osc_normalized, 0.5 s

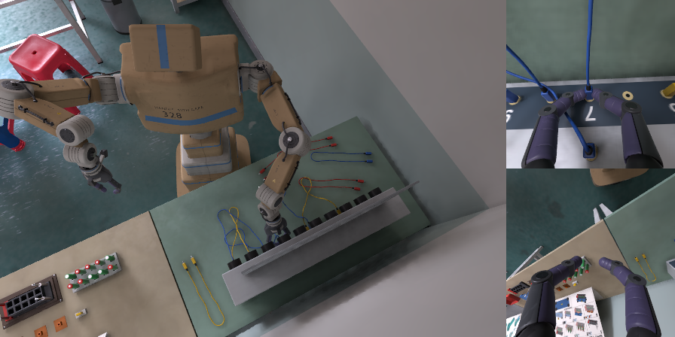R 370 -299 1082, 20 -5 -98, 26 97 0, 25, tips 0 -21 146, 0 21 146. L 592 306 849, 47 17 -87, -34 94 0, 6, tips 0 9 145, 0 -13 144. Base. Camera 730 169 2144, -34 4 -94, 11 99 1

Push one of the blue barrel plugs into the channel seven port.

[0.003, 0.003, 0.000, 0.000, 0.000, 0.000, 0.60, 0.000, 0.000, 0.000, 0.000, 0.000, 0.000, 0.001, -0.004, -0.005, 0.000, 0.000, 0.000, 0.49, 0.000, 0.216, 0.060, 0.000, -0.212, 0.089, 0.000, 0.000, 0.000]
